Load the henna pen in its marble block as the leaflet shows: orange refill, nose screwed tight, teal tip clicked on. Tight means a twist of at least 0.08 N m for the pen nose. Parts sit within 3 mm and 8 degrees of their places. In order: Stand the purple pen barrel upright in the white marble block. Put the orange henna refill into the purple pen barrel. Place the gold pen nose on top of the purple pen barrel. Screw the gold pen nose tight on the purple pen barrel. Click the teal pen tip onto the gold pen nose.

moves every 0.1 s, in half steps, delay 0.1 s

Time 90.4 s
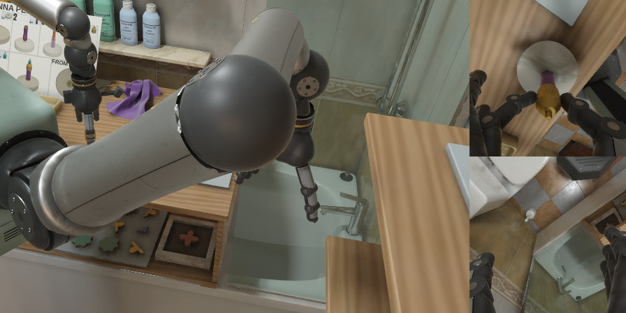C537 R533633403500600500427500568126t500425645i523574647m500574647r477574647e504551334 L420684508500600500535500406025t500523645i523422645m500480646r477421645e355581527

L498500498500400500500t500508500i500487493m500491500r500486492
L498498498500400500500t500505500i500483490m500494500r500486492
L498498498500398500500i500485490r500488491e500504502
L498498498500400500500i500488492r500492494
L496498497500400500500
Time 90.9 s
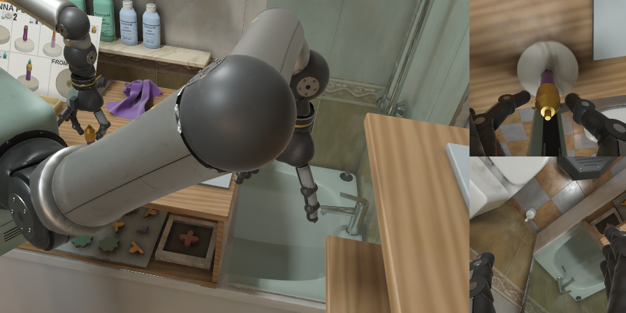C537 R533633403500600500427500568126t500425645i523574647m500574647r477574647e504551334 L419684508500600500596500470041t500530645i523405635m500471646r477405636e354583528

L496500497500400500500i500497497e500506502
L498500500500400500500i500498498r500496496
L498498500500400500500i500497497r500496496
L498498498500398500500e504504501
L498498498500398500500i500496496r500498498
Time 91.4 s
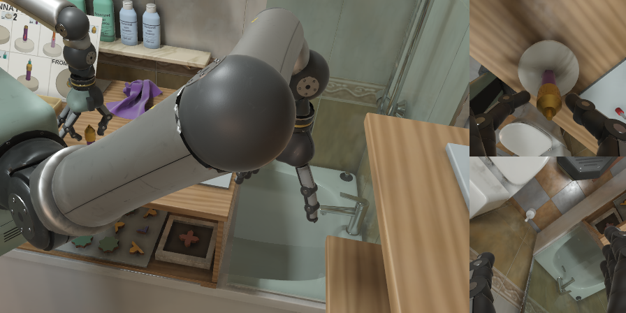C537 R533633403500600500427500568126t500425645i523574647m500574647r477574647e504551334 L419684508500600500580500560041t500530645i523400632m500471646r477401633e354585528

L498498498500398500500
L498500498500398500500i500497497e506504501
L500500498500400500500
L500498500500398500500r500497498
L498498500500398500500i500497498
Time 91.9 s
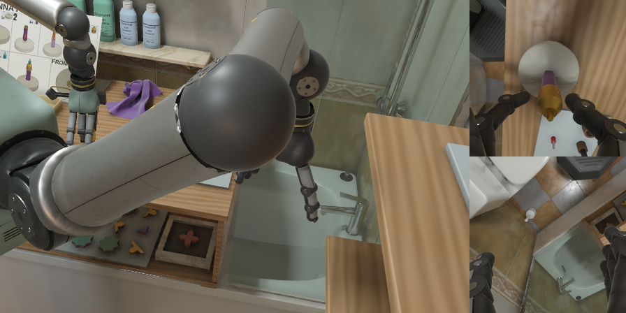C537 R533633403500600500427500568126t500425645i523574647m500574647r477574647e504551334 L419684507500600500496500600041t500530645i523400632m500471646r477403634e354586529

L500500500500400500500r500496496e506502501
L500500500500400500500i500497497r500496496
L500498500500400500500r500497497
L498498500500398500500i500499499
L498498502500400500500e505490497
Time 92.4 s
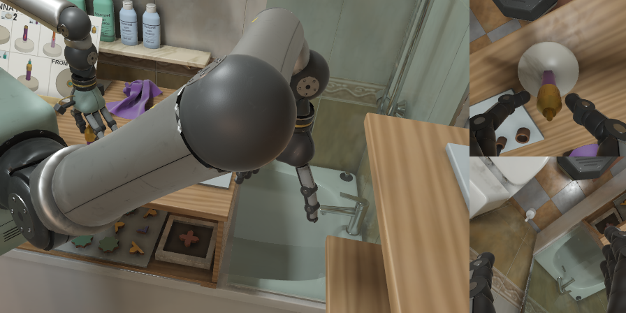C537 R533633403500600500427500568126t500425645i523574647m500574647r477574647e504551334 L420684508500600500416500554041t500530645i523398629m500471646r477398630e354588529

L498500500500400500500e505478495
L498498500500402500500
L498498498500420500500
L498500500500442500500
L498500500500470500500e502498500
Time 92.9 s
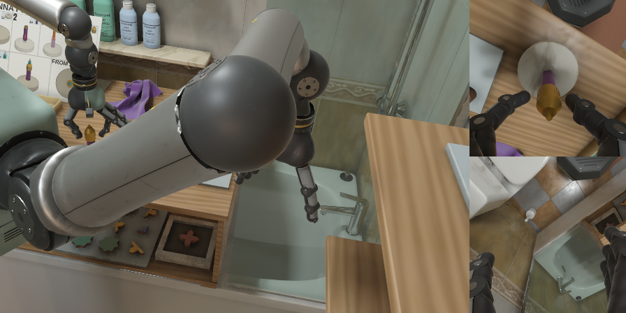C537 R533633403500600500427500568126t500425645i523574647m500574647r477574647e504551334 L420684508499600500405499469041t500530645i523397629m500471646r477398629e355587529

hold
hold
hold
L496498497t500496500m500503500
Lt500495500m500504500
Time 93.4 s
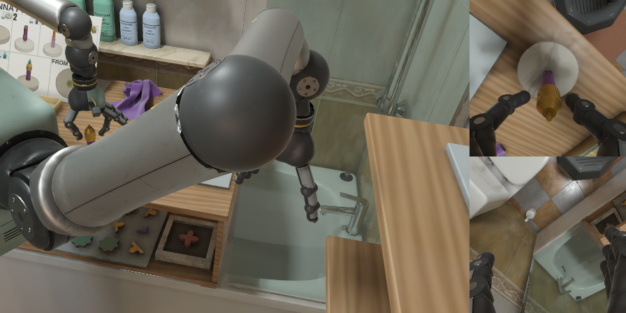C537 R533633403500600500427500568126t500425645i523574647m500574647r477574647e504551334 L420684508499600500410499457041t500530645i523397629m500471646r477398629e355586529

Lt500495500m500504500
L498496498500498500500t500495500m500504500
Lt500495500m500504500
L500498498t500495500m500504500
Lt500495500m500504500
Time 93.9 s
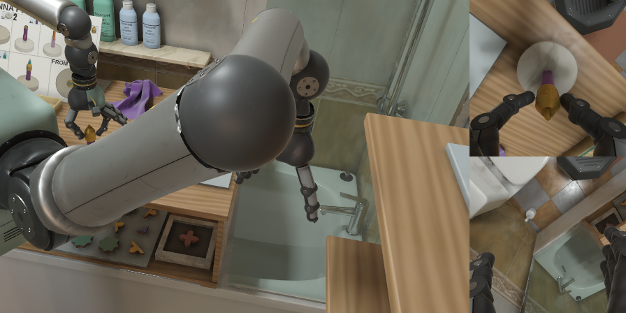C537 R533633403500600500427500568126t500425645i523574647m500574647r477574647e504551334 L420684508499600500410499456028t500523645i523397629m500477646r477398629e355586529

L498498498t500495500m500504500
Lt500499500m500500501
L498498500500506498500t500494498i500502502m500510497r500502502
L498500500500524498500t500487495i500506505m500521492r500505504
L498500500500546500500t500482492m500527487r500506505
L498498500500574500500i500506505m500525489r500506505e507492497
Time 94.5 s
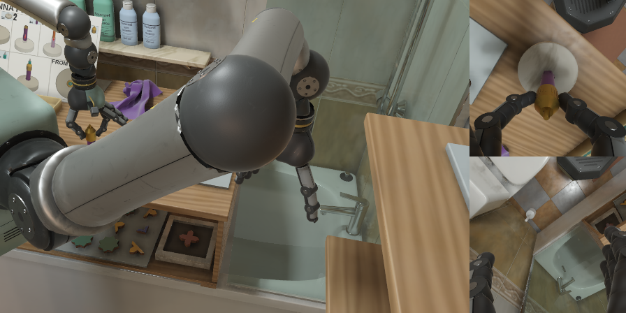C537 R533633403500600500427500568126t500425645i523574647m500574647r477574647e504551334 L420684508500600500407500463022t500520645i523399631m500480646r477399631e354587529

L500498498500596500500t500482493i500506505m500526489r500506505
L498498498500606500500i500506505r500507505
L498498498498608500500i500507505r500507504e502492498
L498498498498608500500r500507504
L498498498500610500500r500507504
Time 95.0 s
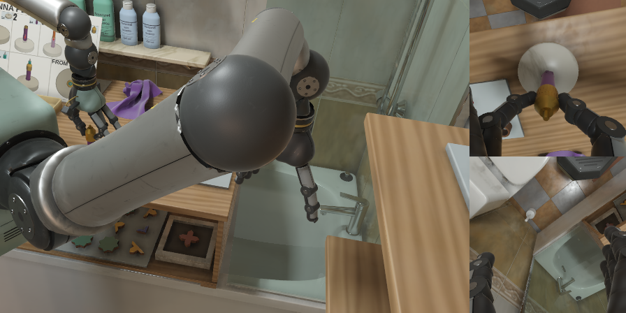C537 R533633403500600500427500568126t500425645i523574647m500574647r477574647e504551334 L420684508500600499412500547021t500519644i523408638m500481646r477409638e355585528

L496498497500610500500i500503502r500507504e507492497
L498498498500610500500i500504502m500527488r500507504
L498498498500608500500r500507503
L498498498498608500500e505490497
L498498498498606500500i500503502
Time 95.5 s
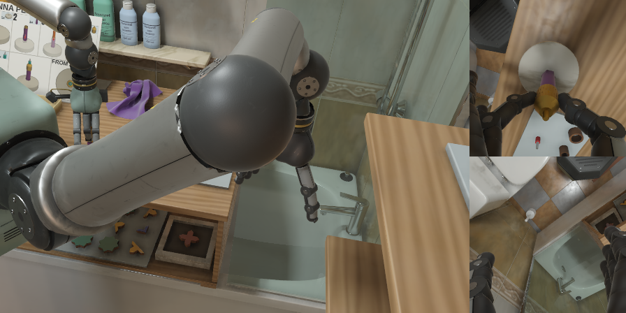C537 R533633403500600500427500568126t500425645i523574647m500574647r477574647e504551334 L420684508499600500495500600021t500519644i523415642m500481646r477419644e356583528

L498500500500608500500i500504502r500501501
L496500499500608500500e507490497
L496498499500610500500
L498498500498608500500
L498498500498608500500i500502501e500494498
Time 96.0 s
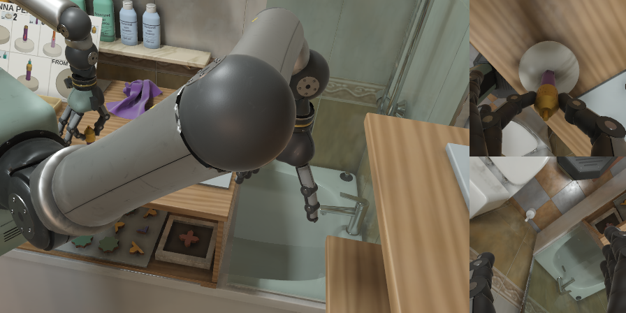C537 R533633403500600500427500568126t500425645i523574647m500574647r477574647e504551334 L419684508499600500582501557021t500519644i523419644m500481646r477422645e356580527

L496500499498608498500
L496500499500608498500
L498498500500608500500e499512506
L498500498500610500500
L500500500500608500500
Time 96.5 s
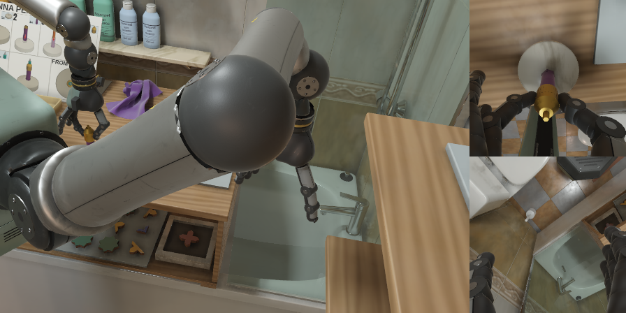C537 R533633403500600500427500568126t500425645i523574647m500574647r477574647e504551334 L419684508499600500592501460021t500519644i523421645m500481646r477422645e356581527

L498500500500604500500e505490497
L498500498498586500500
L496498497498564500500
L496498499500534500500
hold
